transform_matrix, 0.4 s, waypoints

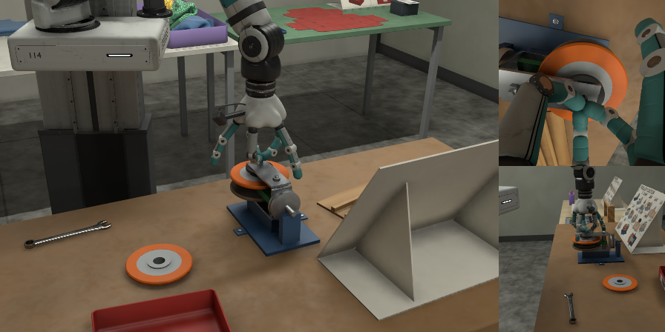R 333 437 123, 0 0 -100, -94 34 -1, 2, tips 0 -8 132, 89 -29 145, 6 7 132, -7 7 132, -89 -29 145. Camera 1439 380 664, -89 3 -45, 3 100 1
matrix: -0.339 -0.941 0.005 0.333 -0.941 0.339 -0.002 0.437 0.000 -0.005 -1.000 0.123; gripper: 0.002; thumb: 0.000 -0.008 0.132; index: 0.089 -0.029 0.145; middle: 0.006 0.007 0.132; ring: -0.007 0.007 0.132; little: -0.089 -0.029 0.145

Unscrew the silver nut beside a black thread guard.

matrix: 0.083 -0.997 0.004 0.333 -0.997 -0.083 -0.002 0.437 0.002 -0.003 -1.000 0.123; gripper: 0.000; thumb: 0.000 -0.005 0.130; middle: 0.003 0.004 0.129; ring: -0.003 0.004 0.129
